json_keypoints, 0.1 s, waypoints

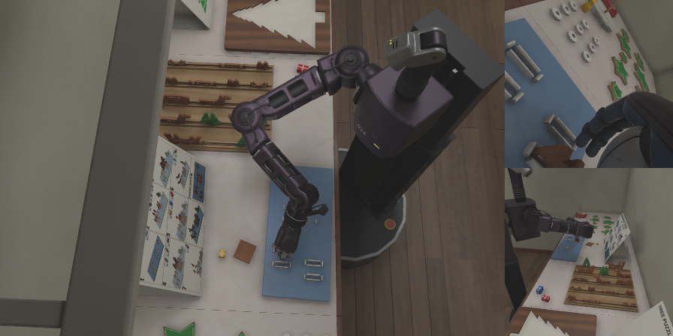R 465 69 70, 21 -16 -96, 71 70 4, 19, tips 12 23 104, 20 55 105, 5 55 105, -8 34 53, -18 33 49. Base. Camera 731 258 1485, -23 -29 -93, -80 60 0
{"arm": {"points": [439.8, 88.0, 185.7, 451.3, 55.2, 69.1, 479.1, 82.9, 70.7], "thumb": [12.1, 23.4, 104.0], "index": [20.0, 55.4, 105.1], "middle": [5.5, 55.2, 105.3], "ring": [-8.2, 33.6, 52.7], "little": [-18.1, 32.9, 48.8]}, "base": [0.0, 0.0, 0.000]}

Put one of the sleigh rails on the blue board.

{"arm": {"points": [430.3, 48.7, 209.8, 441.6, 15.7, 93.3, 469.7, 43.6, 94.8], "thumb": [12.1, 23.3, 104.0], "index": [20.0, 56.4, 105.3], "middle": [4.3, 55.5, 104.2], "ring": [-8.2, 33.6, 54.7], "little": [-17.9, 33.2, 49.0]}, "base": [0.1, -0.5, 0.000]}
